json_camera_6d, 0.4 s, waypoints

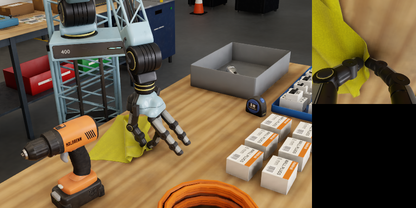R -30 119 1181, 2 90 43, 90 18 -40, 0, tips 0 -12 176, 30 125 157, 0 11 179, -30 125 157. Camera 641, -3 -90 -43
{"arm": {"position": [-0.030, 0.119, 1.181], "rotation": [0.441, -0.398, 0.805, 0.897, 0.175, -0.405], "gripper": 0.000, "thumb": [0.000, -0.012, 0.176], "index": [0.030, 0.125, 0.157], "middle": [0.000, 0.011, 0.179], "ring": [-0.030, 0.125, 0.157]}}

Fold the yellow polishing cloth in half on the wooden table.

{"arm": {"position": [-0.041, 0.092, 1.167], "rotation": [0.441, -0.398, 0.804, 0.897, 0.173, -0.406], "gripper": 0.000, "thumb": [0.000, 0.001, 0.171], "index": [0.030, 0.119, 0.162], "middle": [0.000, -0.009, 0.171], "ring": [-0.030, 0.122, 0.160]}}
